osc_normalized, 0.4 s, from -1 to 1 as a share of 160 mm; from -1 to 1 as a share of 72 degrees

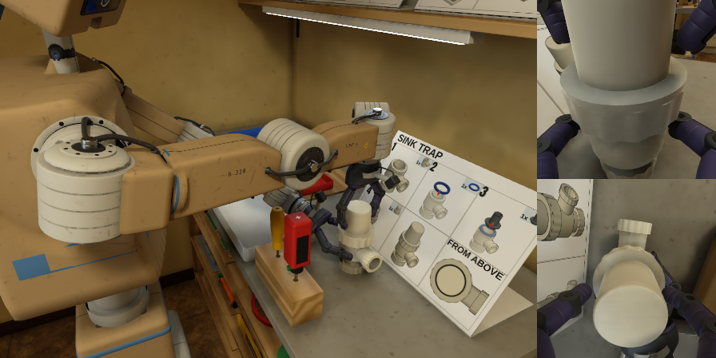R 541 -111 141, 0 0 -100, -99 -14 0, 69, tips 0 -43 146, 0 43 147. L 539 -112 59, 45 -86 -26, -89 -46 0, 62, tips 0 39 146, 0 -39 146. Base. Camera 63 -688 624, 36 81 -47, 91 -41 -1

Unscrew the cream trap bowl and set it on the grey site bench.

[0.001, 0.001, -0.003, 0.000, -0.004, -0.639, -0.10, 0.000, 0.000, 0.000, 0.000, 0.000, 0.000, 0.000, 0.000, 0.000, 0.000, 0.000, 0.000, 0.25, 0.000, 0.000, 0.000, 0.000, 0.000, 0.000, 0.000, 0.000, 0.000]
